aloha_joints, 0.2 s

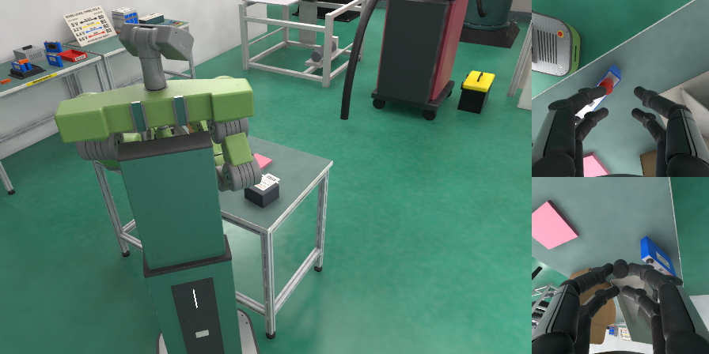R joints -12 -37 79 75 29 -109 -60, 520 -131 203, 48 0 -88, -23 96 -13, 17, tips 18 -16 147, 18 17 146, -18 9 144, -18 -9 144. L joints -16 43 30 19 36 -112 -115, 645 31 130, -1 1 -100, 98 21 0, 38, tips 18 26 147, 18 -27 146, -18 -26 147, -18 26 147. Torso joints 762. Base. Camera -1121 -45 1182, 80 -18 -58, -25 -97 -3
[-0.287, 0.747, 0.525, 0.323, 0.635, -1.958, -1.999, 0.30, 0.018, 0.026, 0.147, 0.018, -0.027, 0.146, -0.018, -0.026, 0.147, -0.018, 0.026, 0.147, -0.208, -0.641, 1.384, 1.311, 0.508, -1.895, -1.048, 0.13, 0.018, -0.016, 0.147, 0.018, 0.017, 0.146, -0.018, 0.009, 0.144, -0.018, -0.009, 0.144, 0.762, 0.000, 0.000, 0.000]

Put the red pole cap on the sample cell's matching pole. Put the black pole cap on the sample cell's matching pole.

[-0.287, 0.694, 0.618, 0.333, 0.666, -2.014, -1.971, 0.28, 0.018, 0.026, 0.147, 0.018, -0.024, 0.148, -0.018, -0.026, 0.147, -0.018, 0.026, 0.147, -0.217, -0.623, 1.386, 1.290, 0.508, -1.907, -1.045, 0.02, 0.018, -0.010, 0.145, 0.018, 0.009, 0.143, -0.018, 0.010, 0.144, -0.018, -0.010, 0.144, 0.761, 0.000, 0.000, 0.000]
